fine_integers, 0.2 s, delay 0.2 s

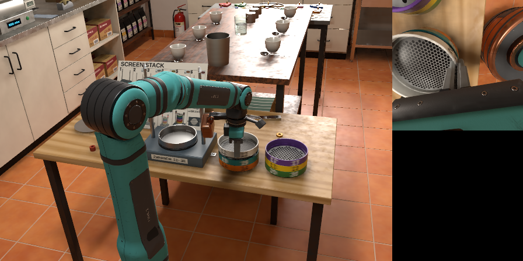R 541 57 87, 0 0 -100, -83 -55 0, 2. Base. Camera -422 -680 876, 62 61 -49, 67 -74 -6
54063,5673,8714,27648,-14828,-27,247,0,0,0

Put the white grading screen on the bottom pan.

47183,8475,12462,27778,-14743,38,0,-1,-6,-2
